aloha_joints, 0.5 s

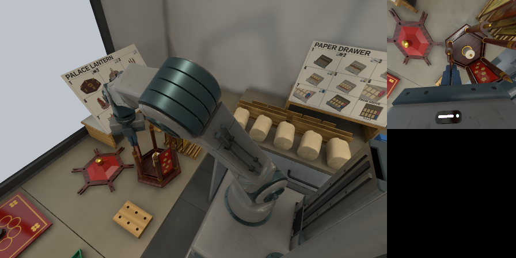R joints 128 -33 118 108 34 60 22, 522 45 1001, 0 0 -100, -72 -70 0, 3. Torso joints 513. Base. Camera 101 339 1525, 34 -63 -70, -87 -49 1
[2.228, -0.580, 2.051, 1.881, 0.596, 1.055, 0.378, 0.03, 0.513, 0.000, 0.000, 0.000]

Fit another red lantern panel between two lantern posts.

[2.234, -0.593, 2.063, 1.890, 0.613, 1.038, 0.368, 0.00, 0.513, 0.000, 0.000, 0.000]
